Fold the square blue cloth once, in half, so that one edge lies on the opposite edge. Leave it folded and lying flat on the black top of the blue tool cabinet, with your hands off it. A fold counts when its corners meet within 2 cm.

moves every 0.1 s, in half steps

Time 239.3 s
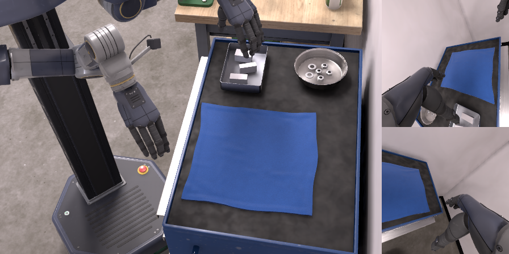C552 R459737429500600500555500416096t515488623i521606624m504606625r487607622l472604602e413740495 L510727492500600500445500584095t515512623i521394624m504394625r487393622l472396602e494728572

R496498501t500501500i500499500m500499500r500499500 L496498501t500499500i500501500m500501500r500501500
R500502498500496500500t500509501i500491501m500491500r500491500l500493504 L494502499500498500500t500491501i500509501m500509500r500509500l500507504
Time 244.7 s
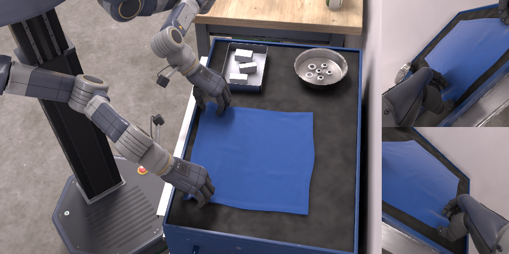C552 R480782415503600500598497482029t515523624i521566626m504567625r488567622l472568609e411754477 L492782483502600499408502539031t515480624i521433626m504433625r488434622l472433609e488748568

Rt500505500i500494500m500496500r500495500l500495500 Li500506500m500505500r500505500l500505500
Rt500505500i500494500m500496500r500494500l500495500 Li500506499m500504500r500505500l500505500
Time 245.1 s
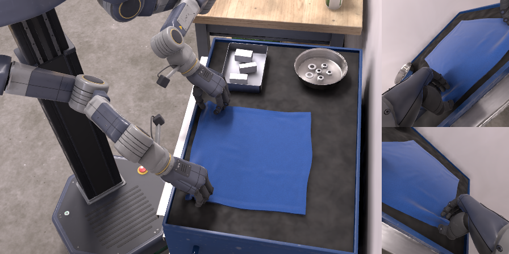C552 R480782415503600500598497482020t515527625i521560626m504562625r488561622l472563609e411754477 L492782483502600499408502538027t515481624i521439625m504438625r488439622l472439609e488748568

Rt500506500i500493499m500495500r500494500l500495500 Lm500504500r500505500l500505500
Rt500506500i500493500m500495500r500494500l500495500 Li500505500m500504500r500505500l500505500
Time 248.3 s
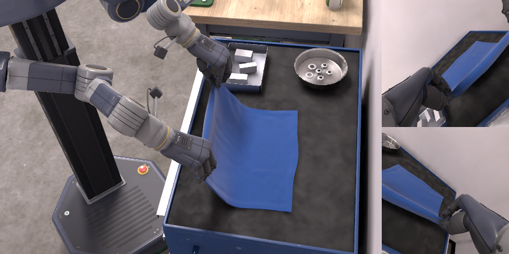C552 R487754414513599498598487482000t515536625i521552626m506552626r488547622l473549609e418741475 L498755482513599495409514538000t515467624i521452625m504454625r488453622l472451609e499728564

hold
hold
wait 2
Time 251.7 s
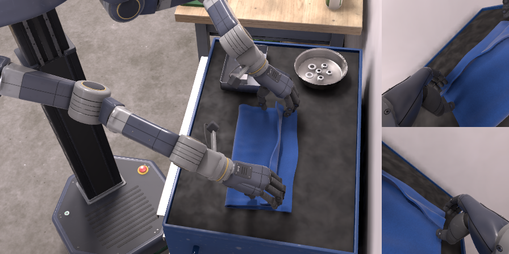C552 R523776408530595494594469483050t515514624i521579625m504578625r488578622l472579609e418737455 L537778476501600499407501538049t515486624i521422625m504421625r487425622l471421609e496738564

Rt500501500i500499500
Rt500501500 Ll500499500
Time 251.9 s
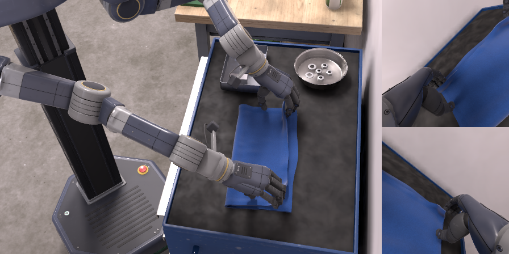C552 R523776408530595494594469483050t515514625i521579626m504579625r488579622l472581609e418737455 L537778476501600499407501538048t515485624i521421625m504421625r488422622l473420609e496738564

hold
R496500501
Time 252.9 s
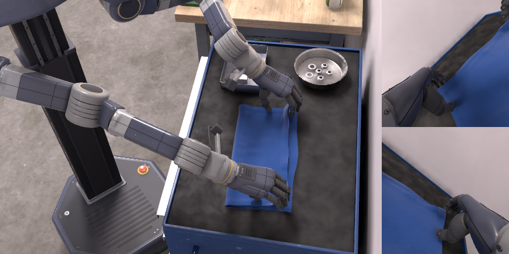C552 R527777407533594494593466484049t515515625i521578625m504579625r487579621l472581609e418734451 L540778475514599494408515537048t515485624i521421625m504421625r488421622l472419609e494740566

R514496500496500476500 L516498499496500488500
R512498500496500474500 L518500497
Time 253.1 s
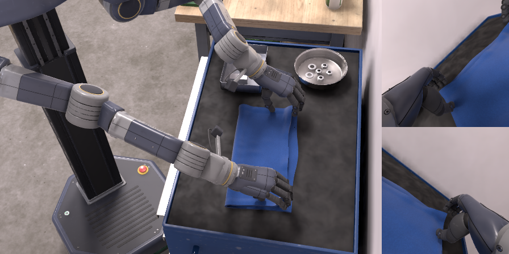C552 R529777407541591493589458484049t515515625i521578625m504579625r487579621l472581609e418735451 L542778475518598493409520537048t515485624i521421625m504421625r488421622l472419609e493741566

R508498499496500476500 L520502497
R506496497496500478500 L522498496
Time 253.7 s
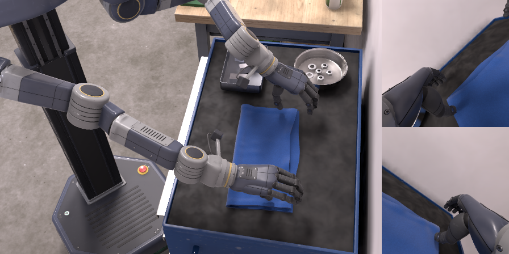C552 R534771406557582490580442486077t515501625i521593626m504593626r487594622l472595607e418736452 L549773474519598493409520537077t515499625i521406626m504407626r488406622l472405607e496737564

R496440503 L500438500t500513498e513468496
R488440502 L490440502l500495497e512468498
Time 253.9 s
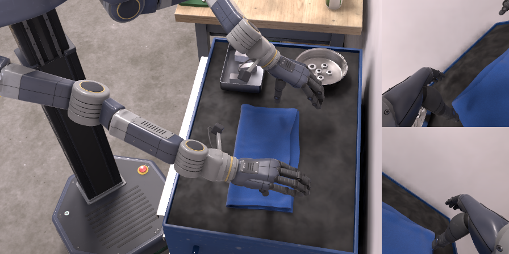C552 R535766406557582490580442486096t515491624i521604625m504603626r487604622l472601604e418734454 L550768474519598493409520537095t515509624i521396625m504397626r488396622l472399604e498734564

R481444505e509490533 L480444503e506472501
R473446507 L470448505e505476503
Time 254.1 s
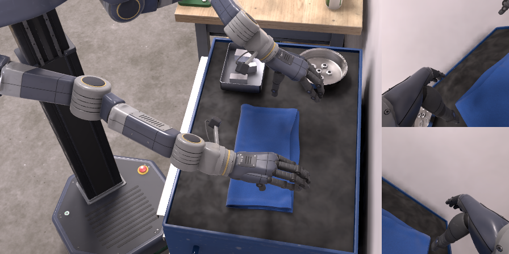C552 R533758406557582490580442486096t515488623i521606624m504607626r487607622l473601604e419733458 L548761474519598493409520537095t515512623i521396625m504394626r488394622l472396602e499730564

R469448507 L464448506e504476501
R464452506 L461450506e503478506
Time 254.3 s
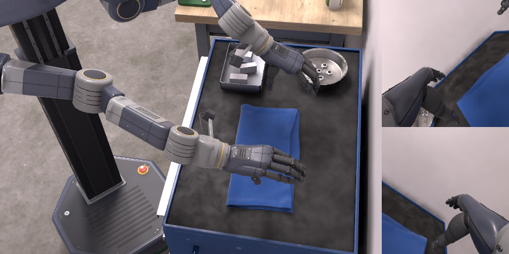C552 R530752407557582490580442486096t515488623i521606624m504607626r487607622l473601604e420733463 L545755474519598493409520537095t515512623i521396625m504394626r488394622l472396602e499728565

R464458506 L461458506e503478504
R472470505 L470470505e502482502
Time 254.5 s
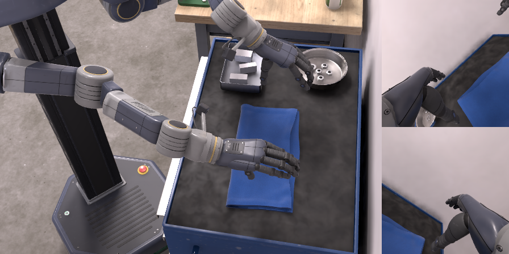C552 R526748407557582490580442486096t515488623i521606624m504607626r487607622l473601604e420734466 L541750475519598493409520537095t515512623i521396625m504394626r488394622l472396602e499725565

R484482503 L482482503
L492492501500500500500
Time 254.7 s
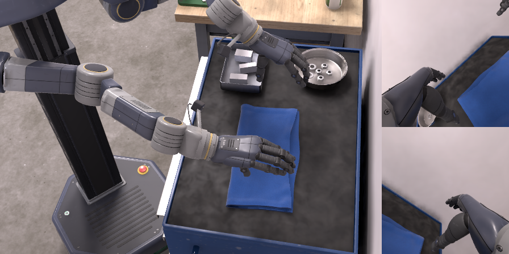C552 R524746408557582490580442486096t515488623i521606624m504607626r487607622l473601604e420734467 L539748475519598493409521537095t515512623i521396625m504394626r488394622l472396602e499724565

hold
R496498501
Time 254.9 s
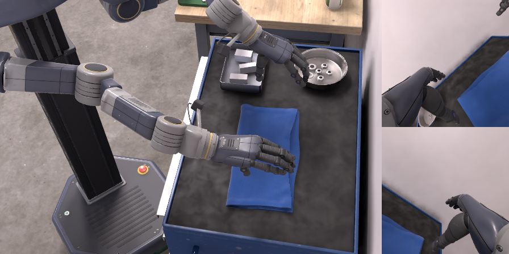C552 R524746408557582490580442486096t515488623i521606624m504607626r487607622l473601604e420733467 L539748475519598493409520537095t515512623i521396625m504394626r488394622l472396602e499724566

hold
hold
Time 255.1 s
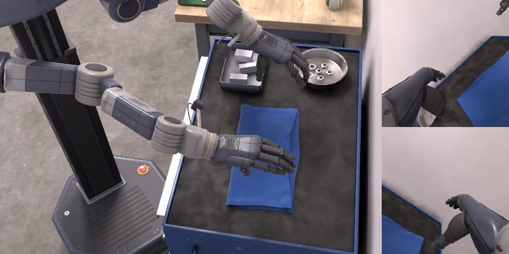C552 R524745408557582490580442486096t515488623i521606624m504607626r487607622l473601604e420733468 L539748475519598493409520537095t515512623i521396625m504394626r488394622l472396602e499724566

hold
hold
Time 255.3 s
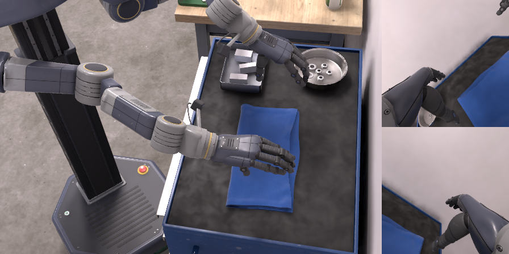C552 R524745408557582490580442486096t515488623i521606624m504607626r487607622l473601604e420733468 L539748476519598493409520537095t515512623i521396625m504394626r488394622l472396602e499724566

hold
hold
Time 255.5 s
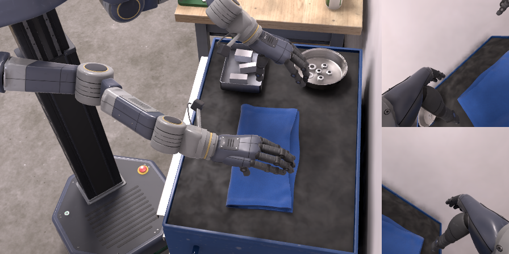C552 R524746408557582490580442486096t515488623i521606624m504607626r487607622l473601604e420733468 L539748475519598493409520537095t515512623i521396625m504394626r488394622l472396602e499724566

hold
hold
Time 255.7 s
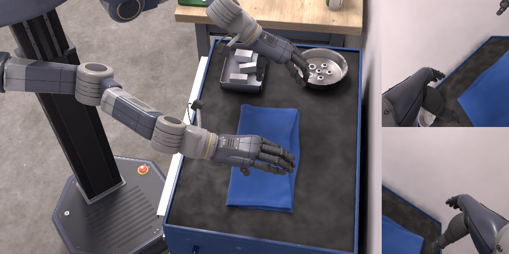C552 R524746408557582490580442486096t515488623i521606624m504607626r487607622l473601604e420733468 L539748475519598493409520537095t515512623i521396625m504394626r488394622l472396602e499724566

done
